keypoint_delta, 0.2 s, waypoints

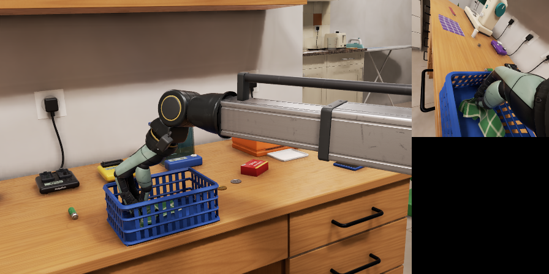R -157 337 789, 2 100 1, -96 1 28, 0, tips 14 40 125, 22 52 126, 4 47 125, -13 47 122. Camera 376, -1 24 97, 100 5 0

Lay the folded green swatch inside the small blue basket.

R505498500476500488478498493t503510497i499492497m500499499r500501500
